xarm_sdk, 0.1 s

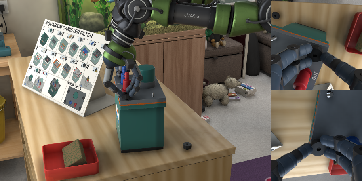R 725 -96 206, 1 14 -99, -37 92 13, 13, tips 0 -15 142, 12 14 144, -12 17 145. L 715 82 212, -11 -8 -99, 96 25 -12, 12, tips 0 15 144, 12 -15 147, -12 -14 145. Base. Camera 736 1124 672, -5 -91 -40, -100 6 -2
right.set_servo_cartesian([724.8, -96.2, 206.0, 172.5, 3.2, -158.7])
right.set_gripper_position(88)
right.move_thumb(0.0, -14.8, 142.1)
right.move_index(11.5, 13.7, 144.3)
right.move_middle(-11.5, 17.0, 145.4)
left.set_servo_cartesian([715.1, 82.2, 211.9, -172.9, 3.0, 105.2])
left.set_gripper_position(83)
left.move_thumb(0.0, 14.7, 143.8)
left.move_index(11.5, -15.5, 146.5)
left.move_middle(-11.5, -14.0, 145.2)
base.move(0.0, 0.0, 0.0)

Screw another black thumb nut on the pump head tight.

right.set_servo_cartesian([729.3, -94.9, 211.6, 172.3, 3.9, -175.8])
right.set_gripper_position(0)
right.move_thumb(0.0, 20.4, 118.6)
right.move_index(11.5, -13.8, 130.3)
right.move_middle(-11.5, -15.3, 128.4)
left.set_servo_cartesian([715.2, 81.1, 211.1, -173.4, 3.3, 88.2])
left.set_gripper_position(0)
left.move_thumb(0.0, -5.3, 134.8)
left.move_index(11.5, 5.9, 137.0)
left.move_middle(-11.5, 0.0, 140.2)
base.move(0.1, 0.0, 0.0)
